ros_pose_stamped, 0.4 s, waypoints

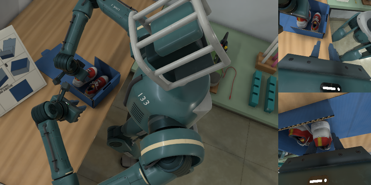R 317 -273 856, -29 -34 -89, 75 -66 0, 45. L 323 -66 944, -47 -53 -71, -75 66 0, 28. Base. Camera 263 450 1838, -17 -53 -83, -99 10 13
right_pose: {position: {x: 0.3169, y: -0.2730, z: 0.8558}, orientation: {x: 0.887, y: 0.401, z: -0.209, w: 0.095}}
right_gripper: {position: 0.0455}
left_pose: {position: {x: 0.3227, y: -0.0665, z: 0.9440}, orientation: {x: 0.380, y: -0.843, z: 0.156, w: 0.347}}
left_gripper: {position: 0.0278}
base: {forward: 0.0000, left: 0.0000, turn_left: 0.000}

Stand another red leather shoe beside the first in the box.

right_pose: {position: {x: 0.3169, y: -0.2730, z: 0.8458}, orientation: {x: 0.887, y: 0.401, z: -0.209, w: 0.096}}
right_gripper: {position: 0.0397}
left_pose: {position: {x: 0.3233, y: -0.0667, z: 0.9438}, orientation: {x: 0.382, y: -0.842, z: 0.157, w: 0.347}}
